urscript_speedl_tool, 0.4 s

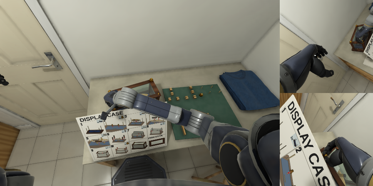R -145 599 308, -2 100 2, -74 -3 67, 4, tips 6 36 122, 22 50 121, 6 60 125, -10 42 59, -22 40 54. L -458 317 211, 8 98 20, -36 21 -91, 66, tips 15 -6 125, 21 -87 125, 4 -87 125, -12 -88 122, -27 -89 109. Base. Head -9 56. Camera 1577, 0 83 55, 100 0 0

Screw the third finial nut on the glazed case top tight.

speedl(in_tool([0.000, 0.002, -0.001, 0.00, 0.00, 1.11]), a=5) # right
rq_move(255) # right
set_thumb([-0.003, -0.020, 0.009]) # right
set_index([0.003, 0.009, 0.004]) # right
set_middle([0.001, 0.010, 0.004]) # right
set_ring([0.000, 0.000, 0.000]) # right
set_little([0.000, 0.000, 0.000]) # right
speedl(in_tool([-0.001, 0.001, 0.000, 0.00, 0.00, 0.00]), a=5) # left
rq_move(80) # left
set_thumb([0.000, 0.000, 0.000]) # left
set_index([0.000, 0.000, 0.000]) # left
set_middle([0.000, 0.000, 0.000]) # left
set_ring([0.000, 0.000, 0.000]) # left
set_little([0.000, 0.000, 0.000]) # left
set_base([0.000, 0.000, 0.000])
set_head([0.00, 0.00])
